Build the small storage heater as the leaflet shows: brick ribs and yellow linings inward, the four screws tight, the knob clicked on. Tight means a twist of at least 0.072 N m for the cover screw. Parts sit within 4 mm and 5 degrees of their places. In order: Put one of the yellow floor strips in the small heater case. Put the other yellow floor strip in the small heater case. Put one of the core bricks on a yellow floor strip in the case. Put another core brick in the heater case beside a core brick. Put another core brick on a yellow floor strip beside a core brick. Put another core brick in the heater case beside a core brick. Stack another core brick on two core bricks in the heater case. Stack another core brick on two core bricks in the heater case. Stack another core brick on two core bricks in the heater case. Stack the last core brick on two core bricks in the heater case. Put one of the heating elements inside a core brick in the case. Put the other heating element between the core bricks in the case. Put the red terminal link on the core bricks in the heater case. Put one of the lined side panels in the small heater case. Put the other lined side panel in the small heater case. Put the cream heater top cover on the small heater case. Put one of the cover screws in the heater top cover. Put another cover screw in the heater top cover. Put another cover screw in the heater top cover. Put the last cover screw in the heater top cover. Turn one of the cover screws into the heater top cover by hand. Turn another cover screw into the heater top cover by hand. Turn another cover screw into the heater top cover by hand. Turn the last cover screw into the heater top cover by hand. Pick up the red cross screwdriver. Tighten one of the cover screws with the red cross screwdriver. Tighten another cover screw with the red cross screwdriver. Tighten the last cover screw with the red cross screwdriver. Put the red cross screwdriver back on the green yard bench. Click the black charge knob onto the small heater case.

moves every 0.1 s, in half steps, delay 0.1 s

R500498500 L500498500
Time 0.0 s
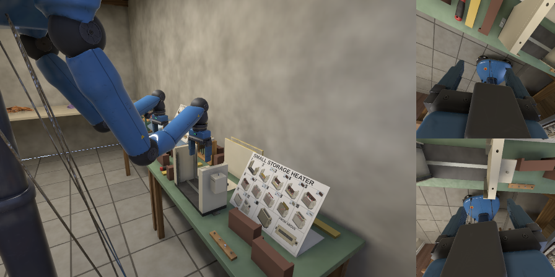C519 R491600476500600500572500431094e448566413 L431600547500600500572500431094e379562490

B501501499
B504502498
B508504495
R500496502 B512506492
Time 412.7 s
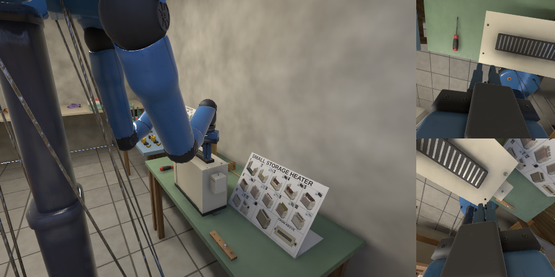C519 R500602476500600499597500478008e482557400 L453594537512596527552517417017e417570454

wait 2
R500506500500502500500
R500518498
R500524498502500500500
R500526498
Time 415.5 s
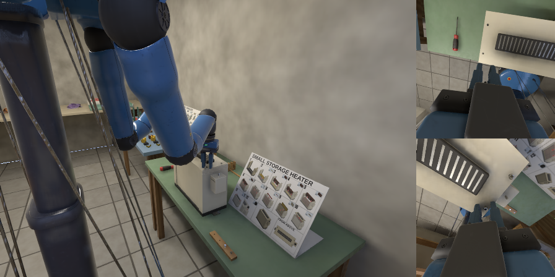C519 R500612476500600500597500477019e481558398 L453594537512596527552517417017e417570454

R500478498
R505464493500498500500
R527466470500486500500
R548478444500472500500
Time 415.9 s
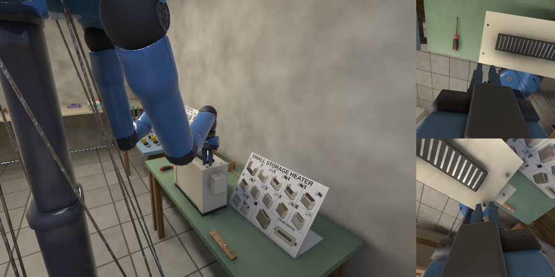C519 R501607475500600500598500479017e481558398 L453594537512596527552517417017e417570454

R557494426500464500500
R558510420500460500503
R552532423500462500500
R542552433498466500507
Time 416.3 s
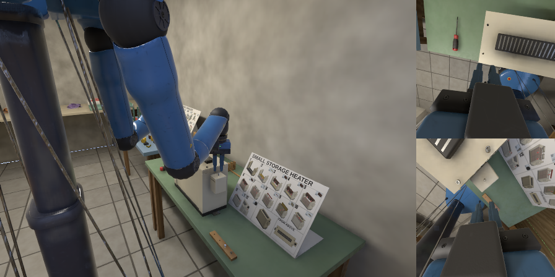C519 R513608458499600501600500507017e483563387 L454594537512596527552517417017e417570454

R534570445498472498500
R528580454500476498504
R518584458500480500500
R512586457500482500503
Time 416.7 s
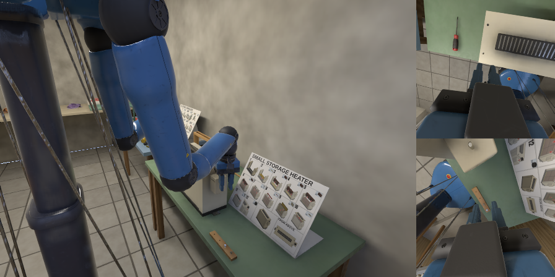C519 R520623448499600500597501526028e483567377 L453594537512596527552517417017e417570454

R509586453502484498500
R505584450502484498504
R502580449500484500500
R498580445500484500503
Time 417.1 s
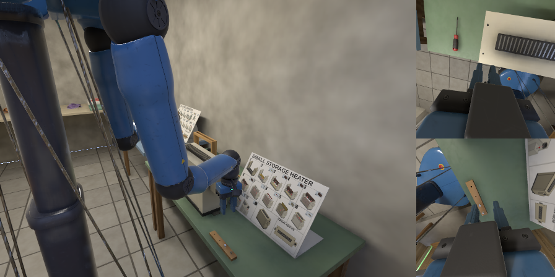C519 R522645436499600500592501540035e481568370 L454594537512596527552517417017e417570454

R493576442500484498500
R489570441500484498500
R489552455500488500500
R492532469500492500500
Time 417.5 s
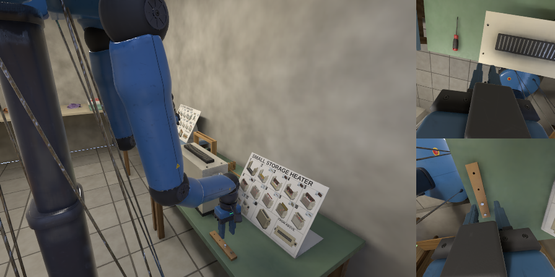C519 R520663423499600500586501551038e478569365 L453594537512596527552517417017e417570454

R497512484
R499500494500500500504
hold
hold
hold
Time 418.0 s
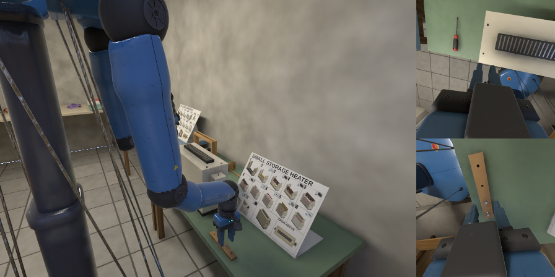C519 R519666421499600500585501553038e478570364 L453594537512596527552517417017e417570454

R498496500500500500504
hold
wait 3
R502494500500500500503
hold
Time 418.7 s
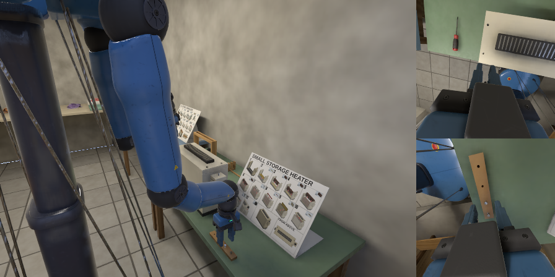C519 R519666421499600500585501553042e478570364 L453594537512596527552517417017e417570454

R500496500
hold
R500496500500500500503
R500504500502500498475
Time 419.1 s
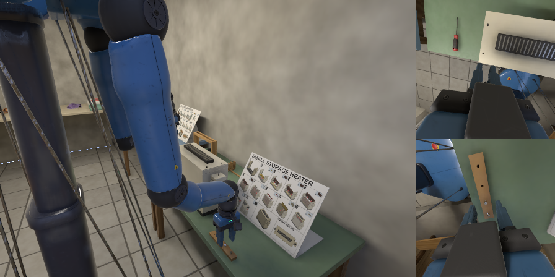C519 R519666421499600500585501553045e478570364 L453594537512596527552517417017e417570454

R498522502
R498526502500498500500
R500516502
R500506502
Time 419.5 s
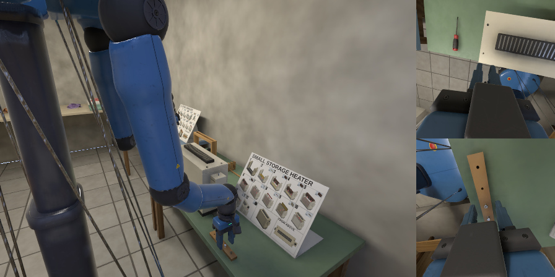C519 R519670421500600500585500553038e479569366 L453594537512596527552517417017e417570454

hold
hold
R500494498500500500480
hold
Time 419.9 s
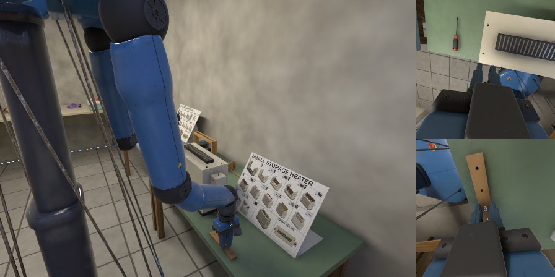C519 R519672421500600500585500553020e480569367 L454594537512596527552517417017e417570454

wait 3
R500496500
hold
hold
R500486500
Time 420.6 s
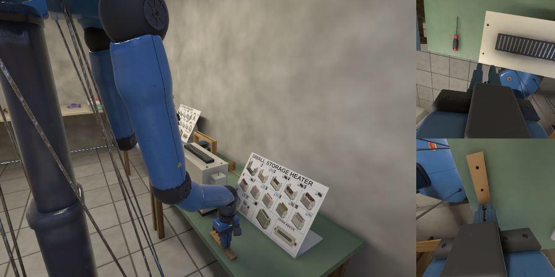C519 R519672421500600500585500553008e480569367 L453594537512596527552517417017e417570454

R500474500
R500464500
R500458500
R500460500
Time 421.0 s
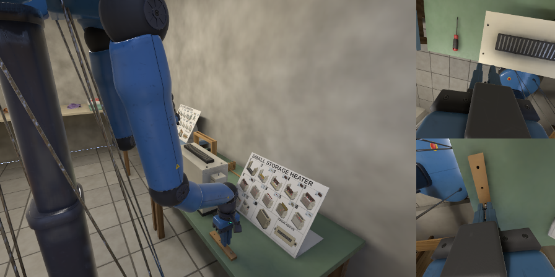C519 R519669421500600500585500553008e478569364 L454594537512596527552517417017e417570454

R500468498
R500480500
hold
hold
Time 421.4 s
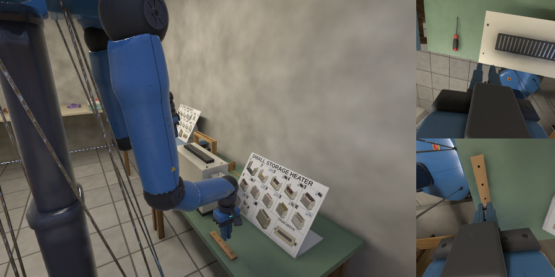C519 R519661421500600500585500553008e476570362 L453594537512596527552517417017e417570454

hold
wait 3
R503478504
R505458507
R506434509
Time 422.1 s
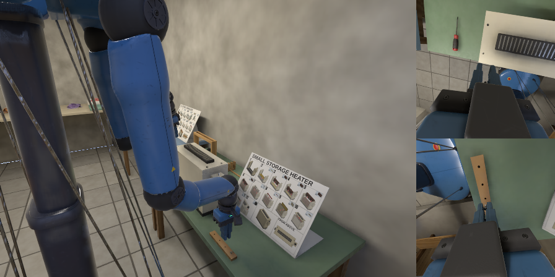C519 R519660421500600500585500553008e476570362 L453594537512596527552517417017e417570454

R506414509
R503402506
R500400500
R497402494
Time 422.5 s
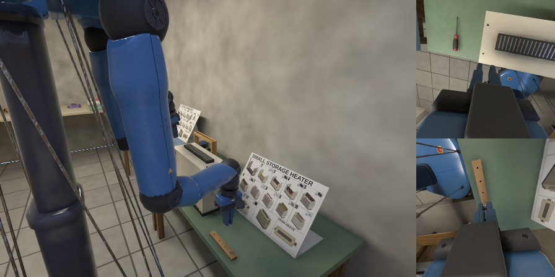C519 R521643423500600501585500553008e474570359 L453594537512596527552517417017e417570454

R494406491
R494426491
R495452493
R497476496
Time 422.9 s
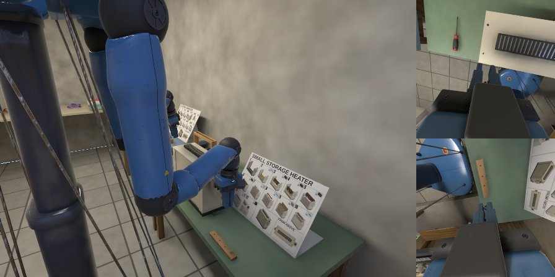C519 R520624422500600501585500553008e473570357 L453594537512596527552517417017e417570454

R500490498
R500494500
hold
hold
B499503500
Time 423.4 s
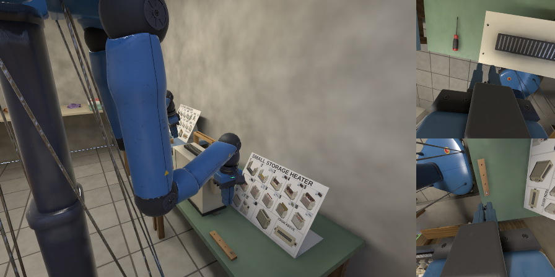C519 R519621421500600500585500553008e473570357 L454594537512596527552517417017e417570454

B498509500
B496516500
B495522500
R495494505500500498500 B493528500
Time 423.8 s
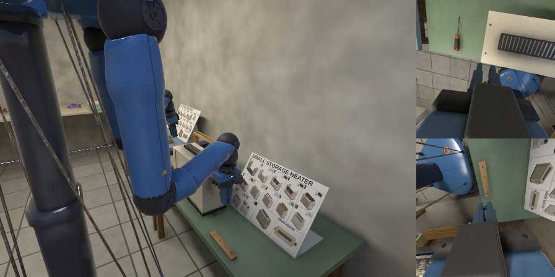C519 R517621423500600500585500553008e470570359 L451594539512595527552518417017e414570457

B492533499
B491537499
B490541499
B489544499
